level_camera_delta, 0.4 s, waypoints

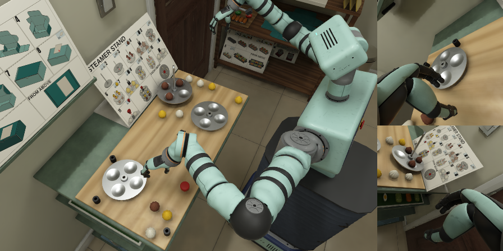R 155 767 1110, 0 100 0, -99 0 -17, 45, tips 12 11 105, 20 68 105, 5 68 106. L -99 865 429, 0 100 0, 99 0 16, 49, tips 12 -8 105, 20 -70 105, 6 -70 106. Base. Camera 1795, 1 81 59, 100 -1 0

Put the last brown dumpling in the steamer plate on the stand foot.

R500500500500500500501t500500500i500500500 L493501399500500500501t500500500i500500500m500500500 B500500500
